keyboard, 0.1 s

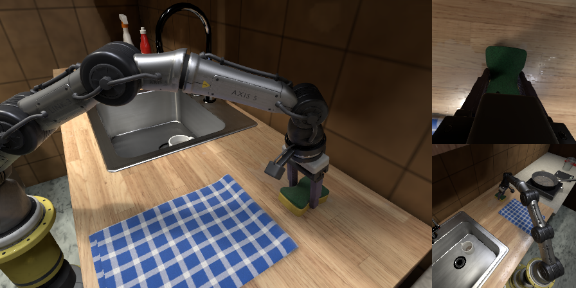R 197 391 382, 22 97 13, 52 0 -85, 48. Camera 1320, 0 56 83, 100 0 0

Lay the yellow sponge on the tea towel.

> w4 x1
